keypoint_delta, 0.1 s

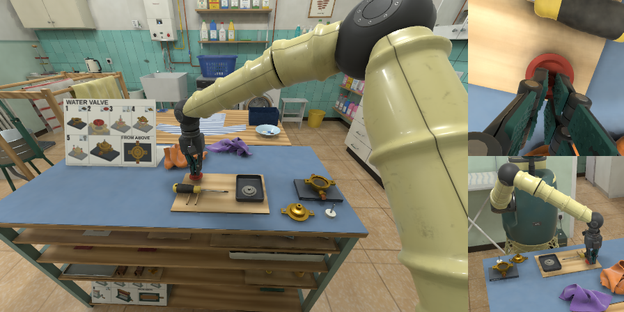R -152 422 555, 0 100 0, -100 0 8, 9. Camera 474, 0 55 84, 100 0 0

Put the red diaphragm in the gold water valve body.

R506472499492500501509500500
